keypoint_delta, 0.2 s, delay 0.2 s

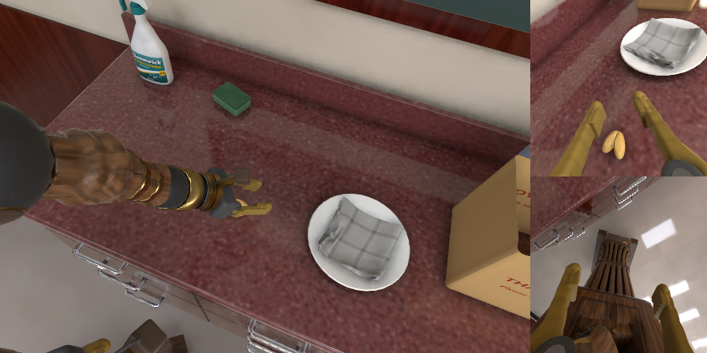R -148 431 -22, 0 100 -1, 39 -1 -92, 100. L 19 594 324, 73 62 29, 37 0 -93, 41. Camera 1574, 5 85 53, 100 -6 0

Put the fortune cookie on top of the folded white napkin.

R500501498500499501500499501 L485513505508499478492500519
